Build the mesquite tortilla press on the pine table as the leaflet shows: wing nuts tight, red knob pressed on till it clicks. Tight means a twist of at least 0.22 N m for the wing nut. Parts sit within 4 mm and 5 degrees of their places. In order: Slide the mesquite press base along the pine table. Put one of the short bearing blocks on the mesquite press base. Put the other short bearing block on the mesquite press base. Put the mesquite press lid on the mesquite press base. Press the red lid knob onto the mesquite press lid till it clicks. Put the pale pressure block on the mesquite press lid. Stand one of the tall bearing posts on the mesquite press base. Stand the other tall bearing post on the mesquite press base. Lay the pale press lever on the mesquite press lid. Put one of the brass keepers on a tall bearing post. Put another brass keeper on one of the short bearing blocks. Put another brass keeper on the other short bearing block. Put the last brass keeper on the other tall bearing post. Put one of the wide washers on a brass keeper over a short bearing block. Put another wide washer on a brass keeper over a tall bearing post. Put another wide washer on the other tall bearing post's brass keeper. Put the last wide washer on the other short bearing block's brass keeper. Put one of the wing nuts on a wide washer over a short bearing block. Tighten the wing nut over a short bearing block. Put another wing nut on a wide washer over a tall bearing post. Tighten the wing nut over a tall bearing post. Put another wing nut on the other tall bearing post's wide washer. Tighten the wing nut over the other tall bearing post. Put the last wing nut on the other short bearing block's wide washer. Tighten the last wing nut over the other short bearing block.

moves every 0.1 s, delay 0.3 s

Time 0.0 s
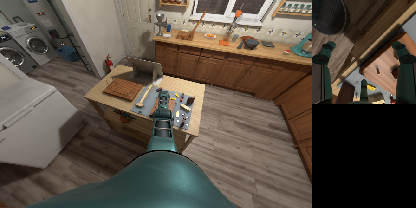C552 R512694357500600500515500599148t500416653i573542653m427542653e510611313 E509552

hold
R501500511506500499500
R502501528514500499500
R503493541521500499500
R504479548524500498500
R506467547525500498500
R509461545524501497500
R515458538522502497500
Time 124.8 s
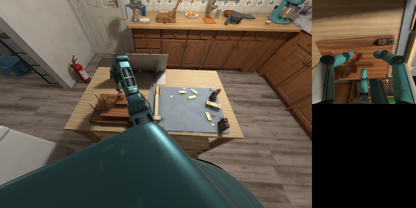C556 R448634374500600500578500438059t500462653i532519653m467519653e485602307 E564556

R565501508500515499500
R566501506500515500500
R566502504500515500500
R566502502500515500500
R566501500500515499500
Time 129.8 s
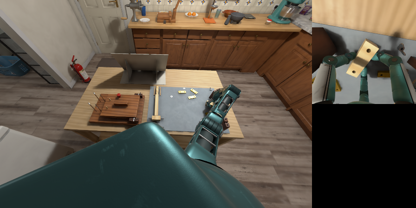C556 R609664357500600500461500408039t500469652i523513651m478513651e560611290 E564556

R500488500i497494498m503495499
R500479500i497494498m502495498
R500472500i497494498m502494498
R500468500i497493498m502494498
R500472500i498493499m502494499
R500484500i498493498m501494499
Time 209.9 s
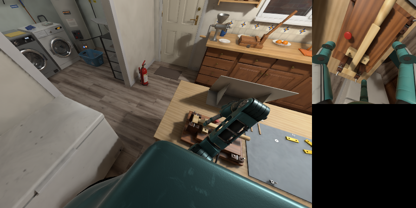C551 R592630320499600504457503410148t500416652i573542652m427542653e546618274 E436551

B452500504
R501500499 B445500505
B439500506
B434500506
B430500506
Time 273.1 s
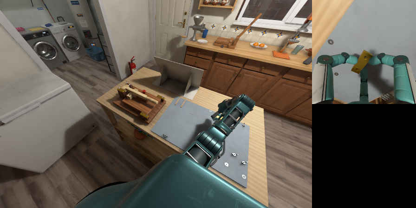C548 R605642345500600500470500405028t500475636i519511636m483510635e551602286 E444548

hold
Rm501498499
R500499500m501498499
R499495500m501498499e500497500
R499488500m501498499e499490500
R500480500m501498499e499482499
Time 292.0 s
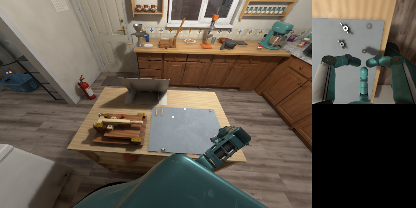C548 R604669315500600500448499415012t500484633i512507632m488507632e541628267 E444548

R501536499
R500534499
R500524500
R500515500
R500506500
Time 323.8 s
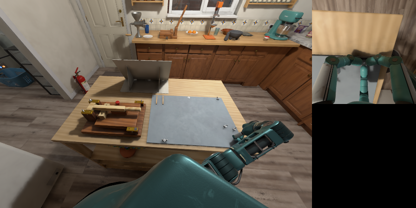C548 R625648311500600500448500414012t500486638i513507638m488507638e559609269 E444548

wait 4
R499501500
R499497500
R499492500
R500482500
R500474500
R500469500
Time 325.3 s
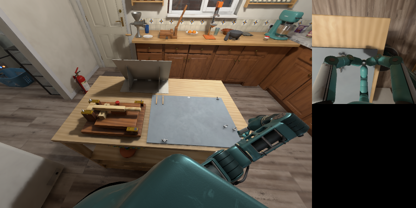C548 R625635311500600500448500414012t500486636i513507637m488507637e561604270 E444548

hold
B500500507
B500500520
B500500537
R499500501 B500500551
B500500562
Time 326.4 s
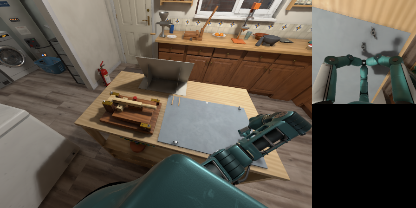C548 R624634312500600500448500414012t500486636i513507637m488507637e562603268 E444548

B500500562
B500500550
B500500537
R501499499 B500500522
R501500498500501500500
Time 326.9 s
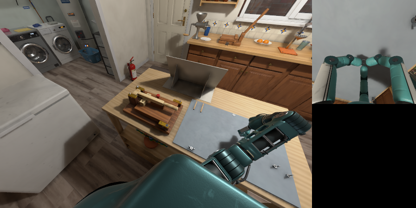C548 R624634312500600500449500414012t500486636i513507637m488507637e562603269 E444548

R501500498
hold
hold
hold
R492487509500498500500
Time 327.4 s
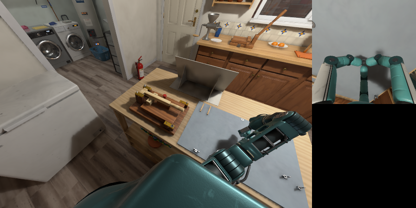C548 R625634311500600500448500414012t500486636i513507637m488507637e561603270 E444548

R482475518500495500500
R470471530500492500500
R460476537500489500500
R454481541500488500500
R452486540500488501500
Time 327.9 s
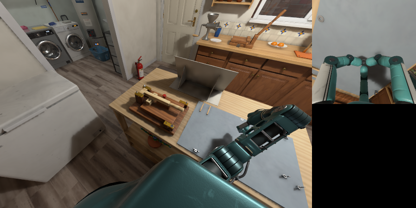C548 R620628316500600500452500412012t500486636i513507637m488507637e561602272 E444548

R451488539500488501500
R450489537500487501500
R448491535500487500500
R446492533500487500500
R444493532500486501500
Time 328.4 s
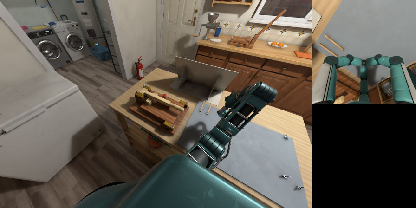C548 R596619336500600500472500404012t500486636i513507637m488507637e552602285 E444548

R445493531500486501500
R444494529500487501500
R443494527500487500500
R442495524500486500500
R441496523500486500500
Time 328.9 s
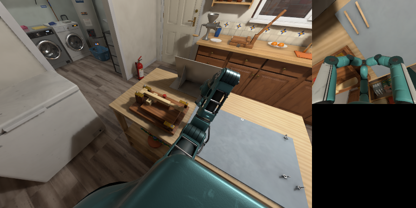C548 R568615353500600500496500400012t500486637i513507637m488507637e540603296 E444548

R440496521500486501500
R440496520500486501500
R440496518500486501500
R439497516500486500500
R438497514500486500500
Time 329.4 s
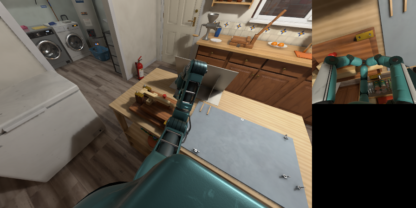C548 R537613365500600500521500402012t500486637i513507637m488507637e524603306 E444548

R437498513500486500500
R437498511500486501500
R437498509500486501500
R437498507501486501500t500502498i496496496m504497496
R439499505501487500500
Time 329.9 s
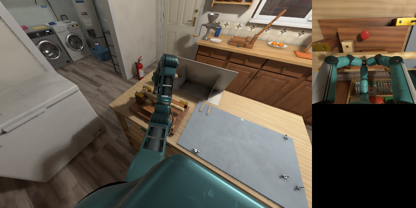C548 R505612373501600500545499411012t500485637i513507637m488507637e507602312 E444548

R445499502500488500500
R456499500500491500500
R475499500500495501500t500503499i496496497m504497497
R492500500500498501500i496496497m504497497
Ri496496497m504497497
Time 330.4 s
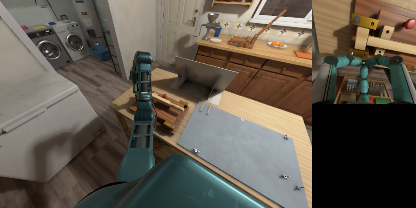C548 R475611375501600500564499423012t500485636i513507636m488507636e489599315 E444548

Ri496496496m504497497
R500500502i496496496m504497497
R499501508i496496496m504497497
R499503515i496496497m504497497
R500506514t500503498i496496497m504497497
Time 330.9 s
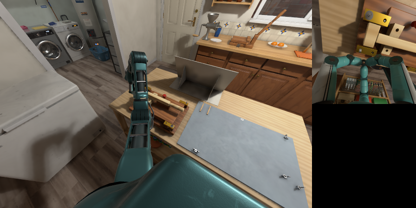C548 R470611375500600500567500425012t500485637i513507636m488507636e486599315 E444548

R500508509i496496497m504497498
R500509504i496496497m504497498
R499509501501500500500i496496497m504497497
R499508500i496496497m504497497
R500506500i496496497m504497497
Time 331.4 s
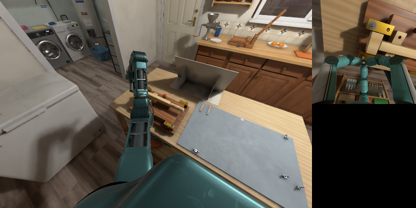C548 R470614381500600499567499425012t500485637i513507636m488507636e486596316 E444548

R500504500i496496497m504497497
Rt500503498m503497498
Rm503497499
Rm502497499
Rm502497499
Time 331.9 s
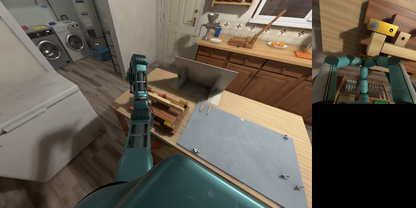C548 R470616381500600501567500425008t500486637i508505633m489506635e486598315 E444548

R501497500m502497499
R501492500m502497499
R500492500i500500501m502497499
R500496500t500502499i501501502m500498500
Rm500498500
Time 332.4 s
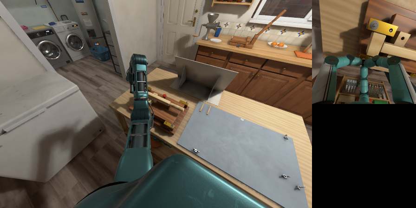C548 R470615381500600500567500425007t500486637i508505633m489506636e486598315 E444548

Rt500502498m501498499
R500499499m501498499
R500494493m501498499
R500490487m501498499
R500491490m501498499
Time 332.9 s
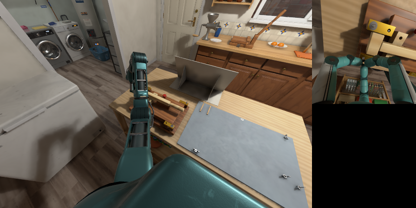C548 R470614381500600500567500425008t500486637i509505635m489506636e486597316 E444548

Rm501498499
Rm501497499
R500501500m501497499
Rm501497499
R500500500m501497499
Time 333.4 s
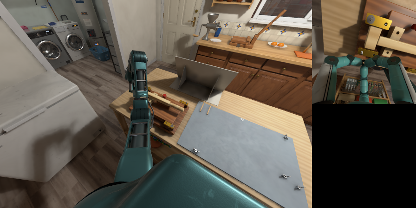C548 R470611378500600500567500425008t500486636i509505635m489506636e486598315 E444548

R499504507m501497499
R498508512499499500500m501497499
R499510510m501497499
R500509504m501497499
R500509500m501497499
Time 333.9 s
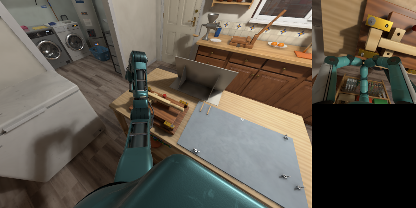C548 R470612379500600500567500425008t500486636i509505635m489506636e486597316 E444548

R500507499m501497499
R500504500m501497499
R500502500m501497499
Rm501497499
Rm501497499
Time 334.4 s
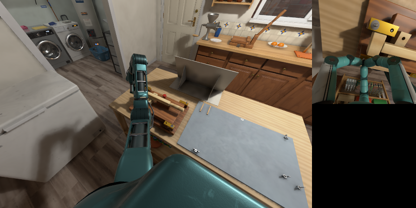C548 R470616381500600499567499426008t500486636i509505635m489506636e486598315 E444548

R500500500i500500499m501497498
R500503500m501497498
R500506500m501497499
R500507500t500502499i501500501m501498499
R500505500m501498499
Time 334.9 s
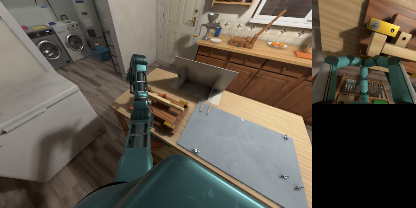C548 R470617381500600499567500426008t500486636i509505634m489506636e486598315 E444548

Rm501498499
R500501500m501498499
R500500500m501498499
Ri499500500m501497499
Rm501498499
Rt500501500m500499500
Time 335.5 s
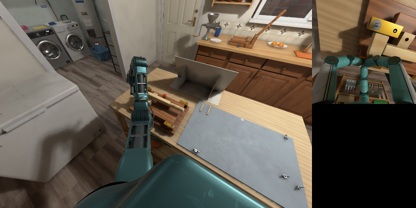C548 R470620381500600499567500426008t500486636i509505635m489506636e486600314 E444548

Rt500499500i501500500m499500500
Rt500498500i502501500m499501500
Rt500497500i503502500m498501500
Rt500497500i503502500m497502500
Rt500495500i506503501m495503500
Ri505503501
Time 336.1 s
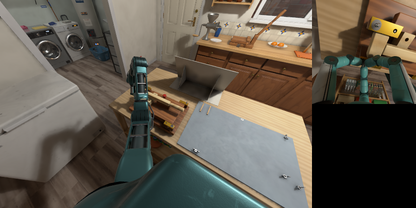C548 R470619381500600499567499426011t500485637i510506635m488507636e486600314 E444548

Rt500498500i504503501
hold
hold
hold
R500499500
R500495500
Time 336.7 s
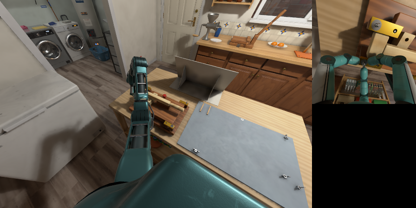C548 R470619381500600499567499426023t500480637i517510636m483510637e486600314 E444548

R500490500
R500481500
R500475500
R500470500
R500471499
R500481499
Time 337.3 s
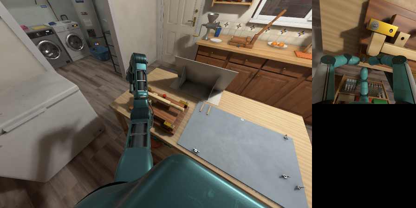C548 R470614381500600499567500426023t500480637i517510636m483510637e486597315 E444548

hold
hold
hold
B497500500
B487500500
B474500500
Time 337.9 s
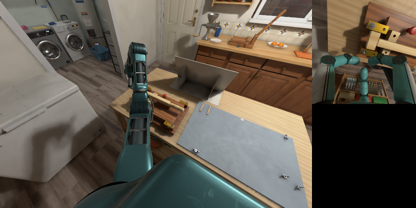C548 R470605381500600499567500426023t500480637i517510636m483510637e486590318 E444548

B460500500
B449500500
R503497498 B441500500
B436500500
B435500500
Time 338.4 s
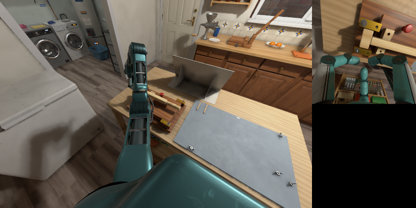C548 R470605381500600499567499426023t500480637i517510636m483510637e487589317 E444548

B437500500
B444500500
B453500500
B465500500
B478500500
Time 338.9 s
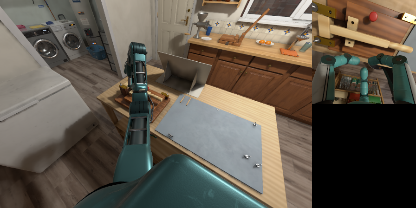C548 R469604381500600499567500426023t500480637i517510636m483510637e485589318 E444548

B491500499
B499500494
B501500485
B501500474
B500500465
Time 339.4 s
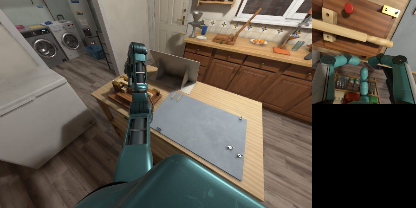C548 R469604381500600500567500426023t500480637i517510636m483510637e485589319 E444548

R503499500 B500500456
R502500500 B500500448
R501500500500501500500 B500500440
B500500434
R501500500 B500500427
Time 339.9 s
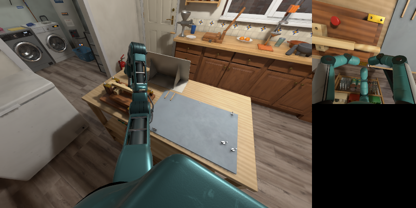C548 R470604381500600499567499426023t500480637i517510636m483510637e485589318 E444548

B500500423
B500500419
B500500416
B500500414
B500500414
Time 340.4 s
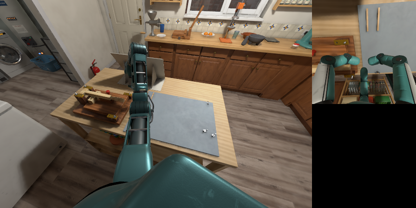C548 R470605381500600499567499425023t500480637i517510636m483510637e486589318 E444548

B500500415
B500500417
B500500421
B500500425
B500500430
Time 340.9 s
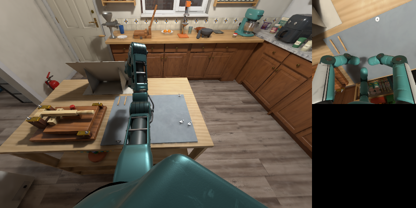C548 R470605381500600499567499425023t500480637i517510636m483510637e486589318 E444548

B500500436
B500500443
B500500451
B500500460
R499500499 B500500469
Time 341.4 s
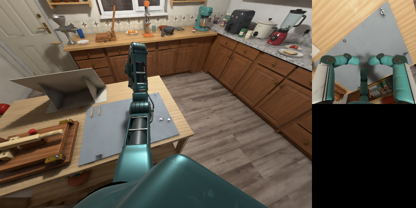C548 R470604381500600499567499425023t500480637i517510636m483510637e486589318 E444548

R498500499 B500500478
B500500488
R498500500
hold
hold
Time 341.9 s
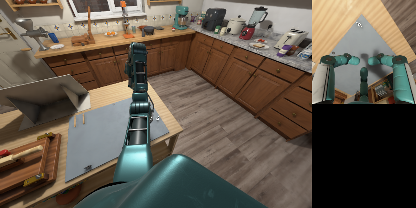C548 R470604381500600499567500425023t500480637i517510636m483510637e486590318 E444548

hold
hold
E502499
E517499
E545498
E580497
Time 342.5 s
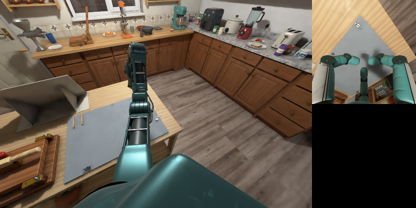C548 R470605381500600499567499425023t500480637i517510636m483510637e485589318 E444548

E613496
E635496
E644495
E638495
E618496
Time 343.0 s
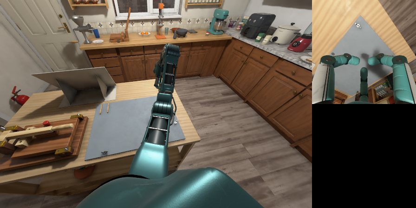C547 R521605383500600499538499408023t500480637i517510636m483510637e516590319 E463547

E585497
hold
hold
hold
hold
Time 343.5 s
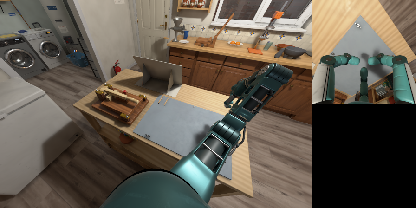C546 R609605342499600500476499403023t500480637i517510636m483510637e566590293 E499546

hold
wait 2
R493501512500499500500
R486502526500498500500
R478504539500498500500
R473507545500497500500
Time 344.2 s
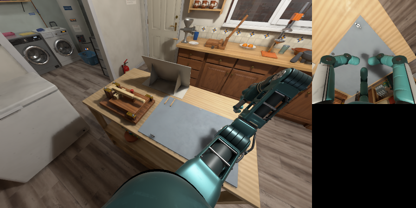C546 R614605337499600500472499404023t500480637i517510636m483510637e569590291 E502546

R470511548500497499500
R470514547500497499500
R469519545501497500500
R470524542501497500500
R472532536
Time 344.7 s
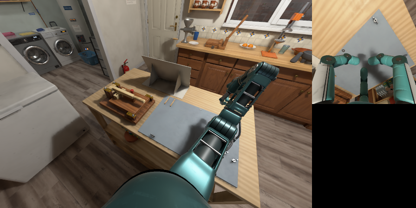C546 R603608356499600499476499403023t500480637i517510636m483510637e561588301 E502546

R476538530501498499500
R484540520
R491536511
R497522504
hold
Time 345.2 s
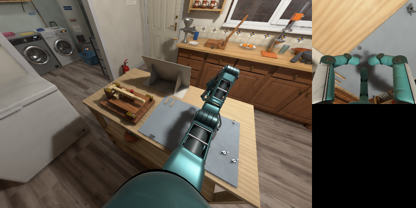C546 R588622376500600499481499402023t500480637i517510636m483510637e550589309 E502546

hold
hold
hold
hold
R500516500
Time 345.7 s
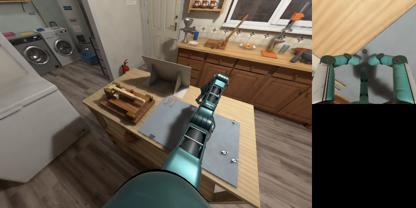C546 R585632379500600500481500402023t500480637i517510636m483510637e547594309 E502546

R501532499500499501500
R501539499
R501533500
R500525500
R500515500
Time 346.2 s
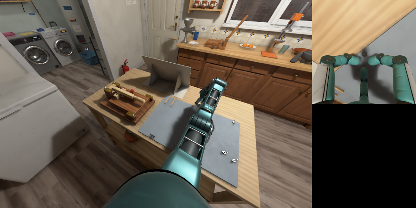C546 R586641379499600500482500402023t500480637i517510636m483510637e547596308 E502546

R500506500
hold
hold
Rt500503500i498499500m502499500
Rt500505500i496498500m504498500
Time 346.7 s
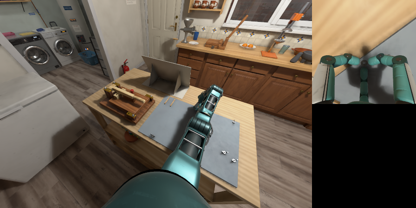C546 R586650379499600500482500402023t500480636i517510636m483510636e547599307 E502546

Rt500505500
Rt500504500i496498500m504498500
Rt500504500i496498500m504498500
Rt500504500m504498500
Rt500500499i499500499m501499499
Rt500501498i497498497m504498497
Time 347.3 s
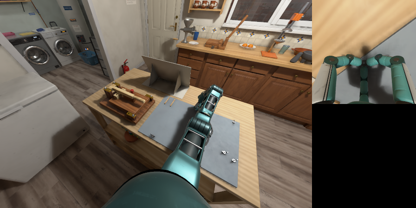C546 R586650379499600500482500402014t500485636i513508636m487508636e547599307 E502546

Rt500502497i496498496m504498496
Ri496498497
hold
Rt500502499
Rm504498498
